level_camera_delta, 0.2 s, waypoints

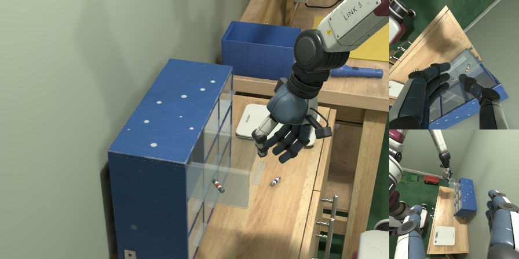R 302 328 1474, -35 57 -75, -93 -32 19, 126, tips 0 -75 145, 23 74 147, 0 74 147, -23 74 147. L 140 728 1010, -30 95 8, -84 -23 -49, 16, tips 0 18 145, 23 -16 146, 0 -16 147, -23 -16 147. Camera 1040, -1 56 83, 100 1 0

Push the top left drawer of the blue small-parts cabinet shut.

R500500500500500500500 L516517498501500507501t500500500i500500500m500500500r500500500
